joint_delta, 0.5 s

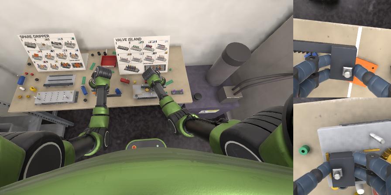R joints -20 16 69 -37 -96 -67, 540 -120 77, 7 2 -100, 2 100 2, 27, tips 0 -22 145, 12 23 146, -12 22 145. L joints -2 7 91 -41 -97 -93, 509 279 144, 0 1 -100, 0 100 1, 27, tips 0 23 144, 12 -22 146, -12 -22 147. Torso joints 844. Base. Head -4 67. Camera 94 -3 965, 39 -3 -92, -7 -100 0

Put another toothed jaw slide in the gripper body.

R503491512499505485485t500524490i500476491m500477490 L501499505502497497485t500473489i500527488m500528488 B500500500
